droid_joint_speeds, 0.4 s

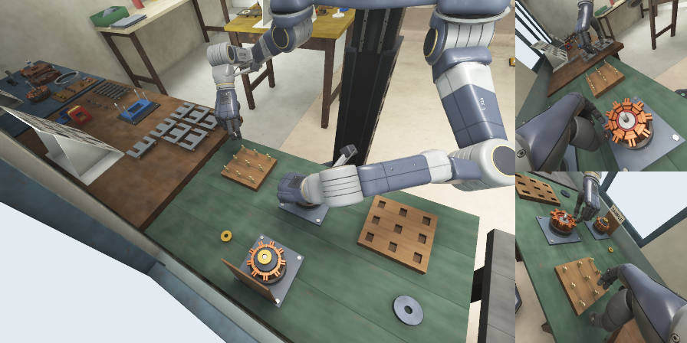R joints 102 59 -76 127 79 -83 -12, 346 -296 928, 0 0 -100, 87 50 0, 52, tips 15 14 124, 24 81 126, 6 80 125, -10 40 66, -21 39 59. L joints 22 67 -70 72 97 -80 -49, 472 -6 884, -15 -3 -99, 10 99 -5, 5, tips 15 -33 124, 16 -61 125, 7 -44 74, -10 -40 66, -22 -39 60. Torso joints 526. Base. Camera 780 165 1441, -46 -45 -77, -53 83 -17

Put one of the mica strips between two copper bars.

[0.00, 0.00, 0.00, 0.00, 0.00, 0.00, 0.00, 0.46, 0.000, 0.000, 0.000, 0.000, 0.000, 0.000, 0.000, 0.000, 0.000, 0.000, 0.000, 0.000, 0.000, 0.000, 0.000, 0.31, 0.03, 0.05, 0.45, -0.18, 0.12, 0.67, 0.95, 0.000, 0.000, 0.000, 0.000, 0.000, 0.000, 0.000, 0.000, 0.000, 0.000, 0.000, 0.000, 0.000, 0.000, 0.000, 0.001, 0.000, 0.000, 0.000]
